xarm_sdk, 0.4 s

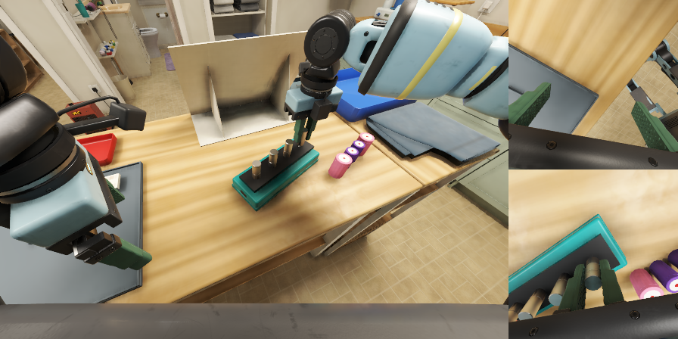R 568 -127 94, 0 1 -100, 35 -94 0, 19. L 307 185 147, 0 0 -100, -75 -66 0, 110. Base. Head 0 51. Camera 215 0 384, 63 0 -77, 0 -100 0
right.set_servo_cartesian([567.6, -127.0, 93.6, -179.7, -0.2, 20.4])
right.set_gripper_position(149)
left.set_servo_cartesian([307.5, 184.5, 146.5, 180.0, 0.3, -48.4])
left.set_gripper_position(850)
base.move(0.0, 0.0, 0.0)
head.move(0.0, 50.7)

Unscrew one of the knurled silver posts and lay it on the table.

right.set_servo_cartesian([566.8, -127.0, 98.7, -179.8, -0.1, 20.1])
right.set_gripper_position(104)
left.set_servo_cartesian([307.4, 184.4, 146.8, 180.0, 0.2, -48.4])
